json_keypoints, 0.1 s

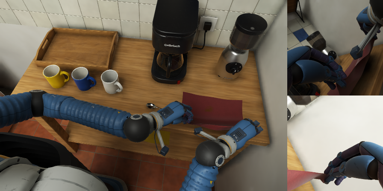R 389 -707 962, 40 -57 -72, 51 -51 69, 0, tips 14 35 144, 23 47 143, 6 44 142, -10 42 138. L 390 -476 964, 28 -48 -83, -66 53 -53, 0, tips 14 -35 144, 24 -46 143, 6 -48 143, -10 -42 138. Camera 29 -385 1667, 53 11 -84, 17 -99 -2
{"right": {"points": [340.6, -638.5, 1047.8, 383.5, -701.7, 954.7, 393.7, -711.9, 968.5], "thumb": [13.7, 34.7, 143.9], "index": [23.0, 46.7, 143.4], "middle": [6.0, 43.5, 141.7], "ring": [-10.3, 42.0, 137.6]}, "left": {"points": [356.6, -418.2, 1063.3, 383.4, -470.7, 958.3, 396.6, -481.3, 968.9], "thumb": [14.1, -34.6, 143.9], "index": [24.5, -46.1, 142.7], "middle": [6.3, -48.3, 143.4], "ring": [-10.3, -42.1, 137.6]}}

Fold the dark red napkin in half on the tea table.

{"right": {"points": [340.6, -638.9, 1049.5, 383.3, -702.0, 956.2, 393.8, -712.5, 970.5], "thumb": [15.5, 47.8, 142.8], "index": [20.6, 37.3, 139.1], "middle": [5.9, 40.6, 140.1]}, "left": {"points": [356.8, -417.8, 1066.9, 383.0, -469.6, 961.4, 396.3, -480.3, 971.9], "thumb": [15.3, -47.2, 142.1], "index": [21.4, -38.0, 139.3], "middle": [5.5, -41.5, 139.5], "ring": [-10.3, -42.0, 137.6]}}
